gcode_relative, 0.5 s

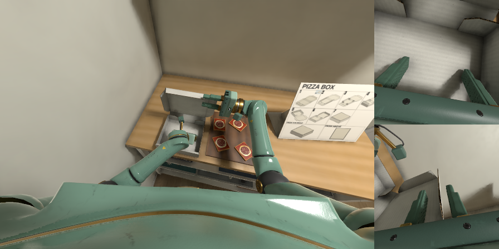R 489 -55 1112, 19 98 0, 9 -2 100, 35. L 432 27 898, 58 -11 -81, -19 -98 0, 95. Base. Camera 96 4 1512, 55 3 -83, 5 -100 0

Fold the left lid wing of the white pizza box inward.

T1 G91 G1 X-7.8 Y-47.0 Z-0.4 A-0.6 B1.5 C-1.1 S34.8
T2 G91 G1 X0.0 Y0.0 Z0.0 A0.0 B0.0 C0.0 S95.5
